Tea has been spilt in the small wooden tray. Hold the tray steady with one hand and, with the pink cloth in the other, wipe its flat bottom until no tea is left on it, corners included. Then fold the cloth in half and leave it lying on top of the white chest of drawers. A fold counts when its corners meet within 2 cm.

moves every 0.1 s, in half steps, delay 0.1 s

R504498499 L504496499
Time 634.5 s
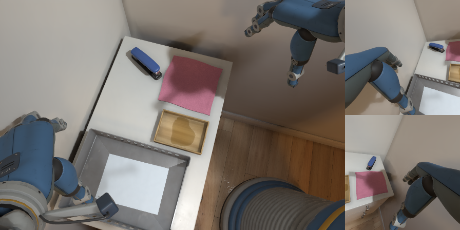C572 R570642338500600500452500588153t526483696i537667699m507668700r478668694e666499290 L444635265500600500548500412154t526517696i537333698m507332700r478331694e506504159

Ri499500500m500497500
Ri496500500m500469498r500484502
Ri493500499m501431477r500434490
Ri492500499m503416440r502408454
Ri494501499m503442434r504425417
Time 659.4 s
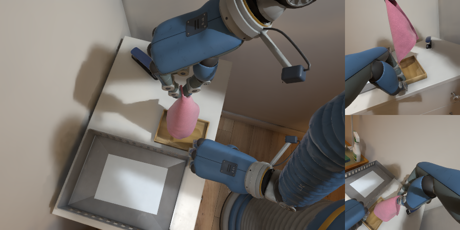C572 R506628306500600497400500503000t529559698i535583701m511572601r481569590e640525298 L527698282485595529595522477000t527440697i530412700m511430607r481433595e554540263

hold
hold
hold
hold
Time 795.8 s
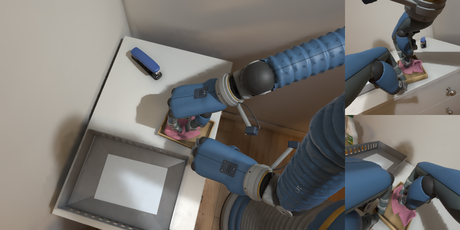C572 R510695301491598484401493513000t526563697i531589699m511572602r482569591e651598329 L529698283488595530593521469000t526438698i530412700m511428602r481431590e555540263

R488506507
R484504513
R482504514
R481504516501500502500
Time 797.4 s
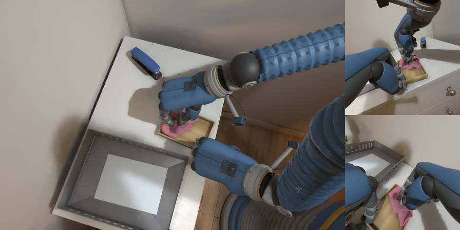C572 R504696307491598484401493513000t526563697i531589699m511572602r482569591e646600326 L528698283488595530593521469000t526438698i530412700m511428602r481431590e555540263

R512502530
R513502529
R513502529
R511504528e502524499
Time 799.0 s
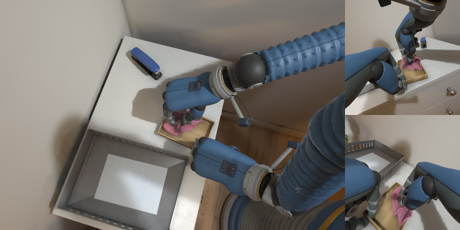C572 R509696305490598485401492514000t526563697i531589699m511572602r482569591e651598329 L528698283488595530593521469000t526437697i530411700m511428602r481431590e555540263

R566500466
R548500475
hold
hold
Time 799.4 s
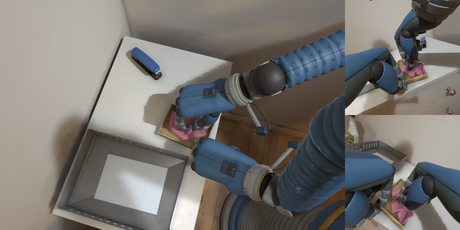C572 R517696301489598485401491514000t526563697i531589699m511572602r482569591e656596333 L529698283488595530593521469000t526437697i530411700m511428602r481431590e555540263

hold
hold
hold
R501500514499500498500e494514496
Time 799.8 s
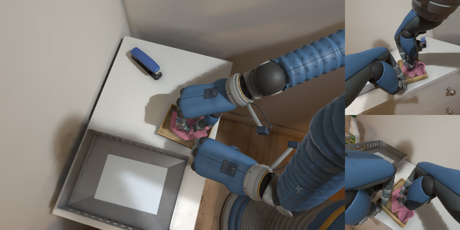C572 R517696301490598484401492513000t526563697i531589699m511572602r482569591e656595332 L529698283488595530593521469000t526437697i530411700m511428602r481431590e555540263

R495500530e496516495
R490502547499502498500e493518494
R486500553e488518492
R485500549e486520491
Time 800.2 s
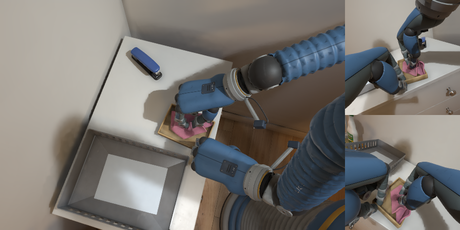C572 R515696306491598484401494514000t526563697i531589699m511572602r482569591e656597332 L529698283488595530593521469000t526437697i530411700m511428602r481431590e555540263

R483500543500502500500 Lt501493498i502510497
R479502534
R477502528
R478502526
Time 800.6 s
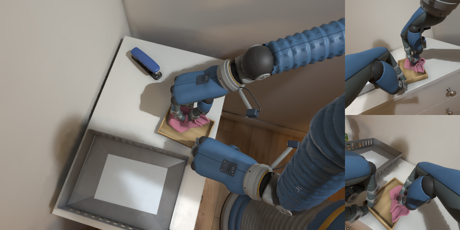C572 R512696311492598482401494514000t527563697i531588699m511572602r482569591e654598331 L528698283488595530593522469000t527437697i530411700m511428602r481431590e555540263

R477502524
R479502523
R479504519
R483504511
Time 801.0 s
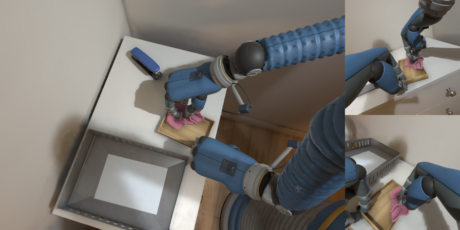C572 R508696314492598482401495514000t528563697i531588698m511572602r482569591e650600328 L528698283488595530593522469000t527437697i531411700m511428602r481431590e555540263

R486502501
R488502492 L504498494500500500500
R488502485
R488502479e483516485
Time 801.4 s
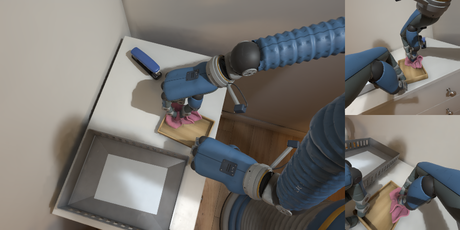C572 R505696314492598483401494514000t528562697i531588698m511572602r482569591e647600326 L528698283488595530593522469000t527437697i531411701m511428602r481431590e555540263

R489498476503500501500e483512485
R496476478506504498500e483486489
R504450483509508495500e483452494
R513420489513512489500e483420494
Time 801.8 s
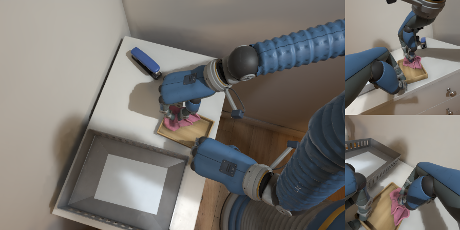C572 R504694311493599485401495516000t527563697i531588698m511572602r482569591e645597326 L528698283488595530593522469000t527437697i531411700m511428602r481431590e555540263

R518402491515516483500e476402488 Le500504500
R523386493520520479500e467390476
R528380494524522473500e462386463
R532374498526524473500
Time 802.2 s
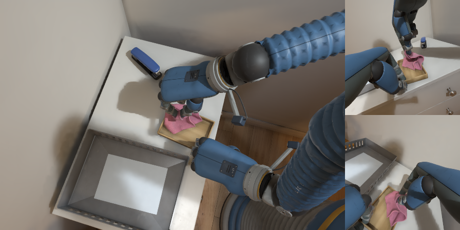C572 R507681310499600494403501525000t527563697i531588698m511572602r482569591e644583325 L528698283488595530593522469000t527437697i531411700m511428602r481431590e555540263

R533370502525526471500
R533370508523526476500e464396445
R534372517520526479500e475410452
R538376526518524486500e493422466
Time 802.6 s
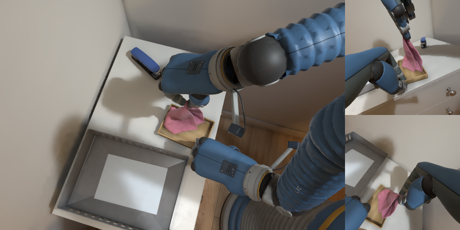C572 R513658313513599507410509542000t527563697i531588698m511572602r482569591e639558317 L528698283488595530593522469000t527437697i531411700m511428602r481431590e555540263

R539380534514522492500e507430478
R540386542512522498500e519438488
R539394549509522501500e526448496
R539412556508522503500
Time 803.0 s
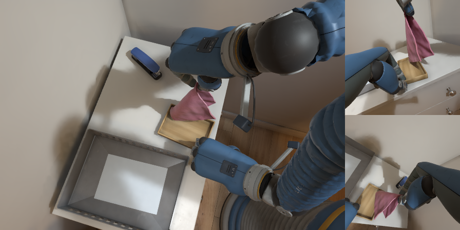C572 R518642318516598512415508552000t527563697i531588698m511572602r482569591e641548315 L528698283488595530593521469000t527437697i530411700m511428602r481431590e555540263

R537430561508522503500
R534452566508522503500
R530466566508520505500e516492509
R523482547
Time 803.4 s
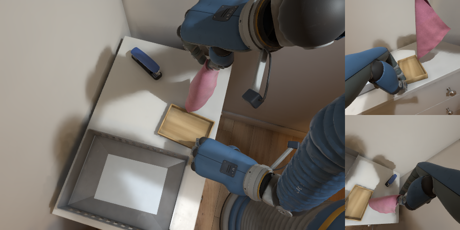C572 R524631329515598514422503563000t527563697i531588698m511572602r482569591e647540315 L528698283488595530593521469000t527437697i530411700m511428602r481431590e555540263

R515490527
hold
hold
hold
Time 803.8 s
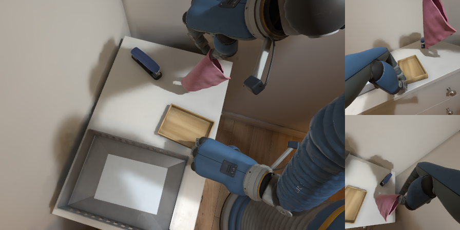C572 R526630333514598515425500566000t527563697i531588698m511572602r482569591e649539317 L528698283488595530593522469000t527437697i531411700m511428602r481431590e555540263

R504496499500502500500
R504496499
hold
hold
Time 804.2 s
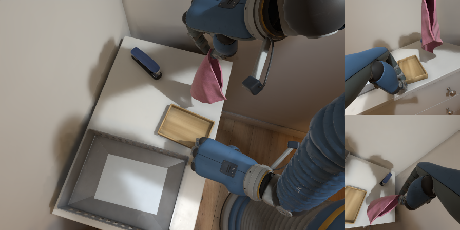C572 R526630333514598515425501566000t527563697i531588698m511572602r482569591e649539316 L528698283488595530593522469000t527437697i531411700m511428602r481431590e555540263

hold
R504496499
hold
hold
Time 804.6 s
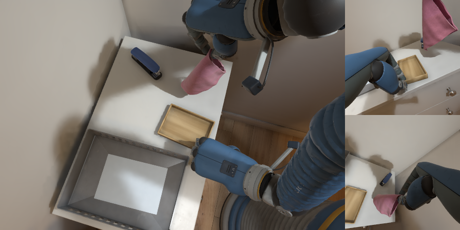C572 R526630333514598515425501566000t527563697i531588698m511572602r482569591e649539316 L528698283488595530593522469000t527437697i531411700m511428602r481431590e555540263

hold
hold
hold
hold
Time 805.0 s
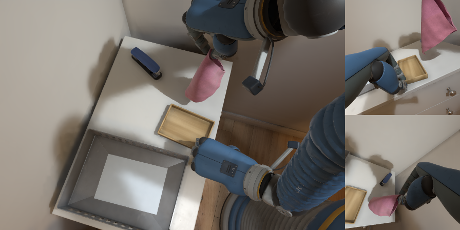C572 R526630333514598515425501566000t527563697i531588698m511572602r482569591e649539316 L528698283488595530593522469000t527437697i531411700m511428602r481431590e555540263

hold
hold
hold
hold
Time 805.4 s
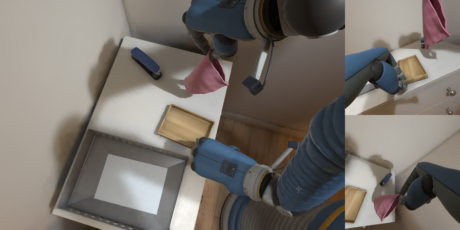C572 R526630333514598515425501566000t527563697i531588698m511572602r482569591e649539316 L528698283488595530593522469000t527437697i531411700m511428602r481431590e555540263

hold
hold
hold
hold
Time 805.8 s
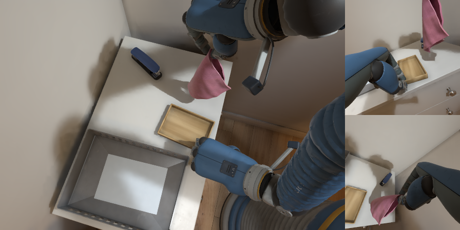C572 R526630333514598515425501566000t527563697i531588698m511572602r482569591e649539316 L528698283488595530593522469000t527437697i531411700m511428602r481431590e555540263

hold
hold
hold
hold
